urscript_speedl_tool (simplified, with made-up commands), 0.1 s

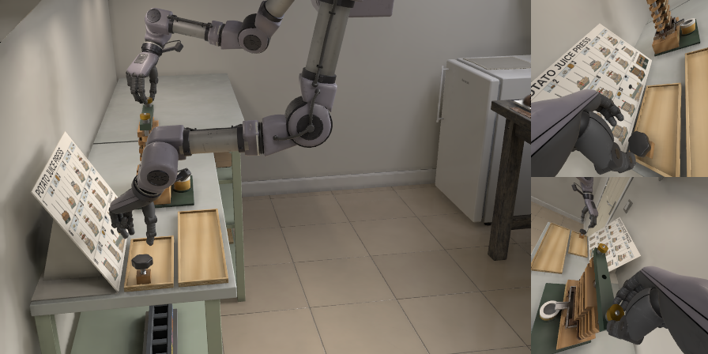R -376 471 1833, 0 100 0, -48 0 -88, 24, tips 15 25 124, 22 64 125, 5 63 125, -11 40 66, -27 38 59. L -298 630 1222, 0 100 0, 80 0 -60, 54, tips 15 -12 124, 24 -81 125, 5 -81 125, -11 -40 66, -27 -38 59. Base. Camera 757, -1 37 93, 100 2 0

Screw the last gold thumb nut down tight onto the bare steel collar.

right: speedl(in_tool([0.000, 0.000, 0.000, 0.00, 0.00, 0.00]), a=5)
right: rq_move(239)
right: set_thumb([0.008, 0.065, -0.042])
right: set_index([0.000, -0.036, -0.015])
right: set_middle([0.000, -0.042, -0.022])
right: set_ring([0.000, 0.000, 0.000])
right: set_little([0.000, 0.000, 0.000])
left: speedl(in_tool([0.000, 0.000, 0.000, 0.00, 0.00, 0.00]), a=5)
left: rq_move(111)
left: set_thumb([0.000, 0.000, 0.000])
left: set_index([0.000, 0.000, 0.000])
left: set_middle([0.000, 0.000, 0.000])
left: set_ring([0.000, 0.000, 0.000])
left: set_little([0.000, 0.000, 0.000])
set_base([0.000, 0.000, 0.00])
